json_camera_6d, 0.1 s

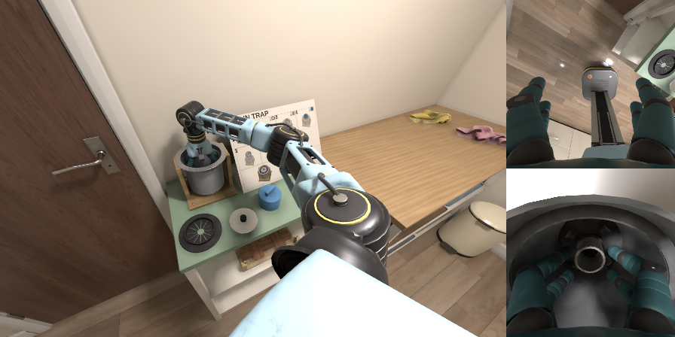R -187 2 696, 0 75 66, -94 22 -25, 44, tips 18 -30 131, 19 30 131, -19 30 131, -19 -31 131. L -402 142 195, 0 75 66, 57 -55 62, 112, tips 19 66 131, 19 -66 131, -19 -66 131, -19 66 131. Base. Head -56 41. Camera 568, 0 -75 -66
{"right": {"position": [-0.187, 0.002, 0.696], "rotation": [0.337, 0.625, -0.704, -0.941, 0.222, -0.254], "gripper": 0.044, "thumb": [0.018, -0.030, 0.131], "index": [0.019, 0.030, 0.131], "middle": [-0.019, 0.030, 0.131], "ring": [-0.019, -0.031, 0.131]}, "left": {"position": [-0.402, 0.142, 0.195], "rotation": [-0.825, -0.376, 0.423, 0.565, -0.546, 0.618], "gripper": 0.112, "thumb": [0.019, 0.066, 0.131], "index": [0.019, -0.066, 0.131], "middle": [-0.019, -0.066, 0.131], "ring": [-0.019, 0.066, 0.131]}, "base": [0.000, 0.000, 0.000], "head": [-0.969, 0.724]}

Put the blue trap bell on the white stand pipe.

{"right": {"position": [-0.184, -0.036, 0.661], "rotation": [0.382, 0.613, -0.692, -0.924, 0.251, -0.288], "gripper": 0.044, "thumb": [0.018, -0.031, 0.131], "index": [0.019, 0.030, 0.132], "middle": [-0.019, 0.031, 0.131], "ring": [-0.019, -0.030, 0.131]}, "left": {"position": [-0.402, 0.142, 0.195], "rotation": [-0.825, -0.377, 0.422, 0.566, -0.547, 0.617], "gripper": 0.112, "thumb": [0.019, 0.066, 0.131], "index": [0.019, -0.066, 0.131], "middle": [-0.019, -0.066, 0.131], "ring": [-0.019, 0.066, 0.131]}, "base": [0.000, 0.000, 0.000], "head": [-0.969, 0.724]}
